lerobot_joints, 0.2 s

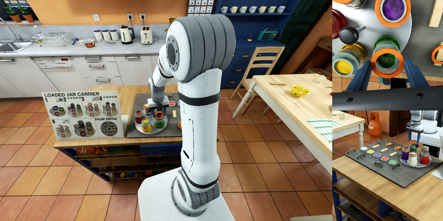R joints -4 15 123 0 42 7, 475 26 131, 0 0 -100, -6 -100 0, 55. Torso joints 555. Camera 0 127 686, 65 -20 -73, -29 -96 0
{"j1.pos": -3.7, "j2.pos": 14.8, "j3.pos": 122.9, "j4.pos": -0.2, "j5.pos": 42.3, "j6.pos": 7.2, "grip.pos": 50, "t1.pos": 555.0}

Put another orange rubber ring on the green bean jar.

{"j1.pos": -3.8, "j2.pos": 14.9, "j3.pos": 122.9, "j4.pos": 0.1, "j5.pos": 42.1, "j6.pos": 7.0, "grip.pos": 49, "t1.pos": 555.0}
